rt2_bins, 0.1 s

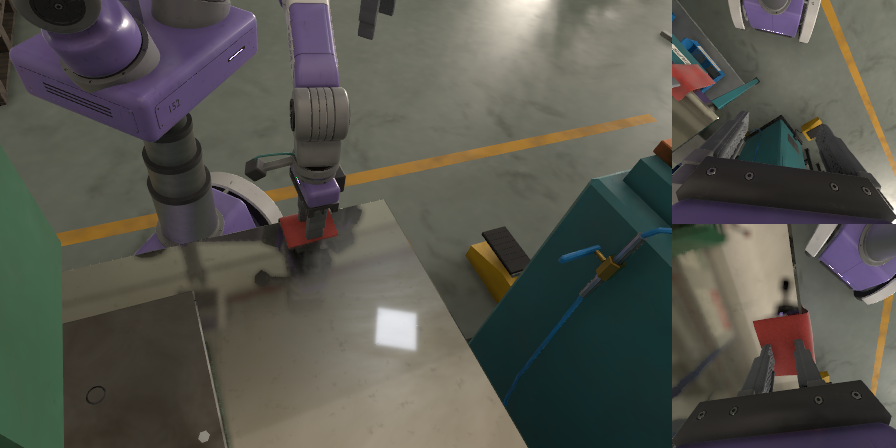R 470 -197 15, 0 -1 -100, -71 71 -1, 30. L 429 135 219, 0 0 -100, 0 100 0, 94. Camera 656 -646 607, -19 61 -77, 91 41 10

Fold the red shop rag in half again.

0 128 128 128 128 128 128 173 128 128 128 128 128 128 0
